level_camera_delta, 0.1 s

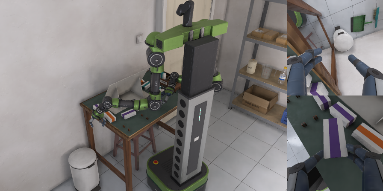R 138 1291 1857, -58 81 -11, -20 -1 98, 49, tips 0 -32 144, 12 34 147, -12 34 147. L -363 1339 1610, -12 98 13, -94 -7 -34, 65, tips 0 42 146, 12 -40 146, -12 -40 147. Base. Camera 2168, 0 55 83, 100 0 0

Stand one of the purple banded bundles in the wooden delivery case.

R516462556502530495485t500526491i500476494m500476494 L500500500500500500501t500500500i500500500 B500500500
